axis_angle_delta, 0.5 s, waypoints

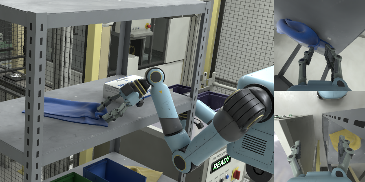R 516 -241 1099, 0 0 -100, 0 100 0, 104. L 498 351 1405, 44 65 -62, -89 20 -41, 36. Camera -530 1491 2004, 58 -75 -31, -77 -64 10

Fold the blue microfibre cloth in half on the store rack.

right position: -0.1 0.0 0.0
left position: -0.7 0.1 4.2; rotation: 0.03 -0.70 0.72 0.5; gripper: 4.0
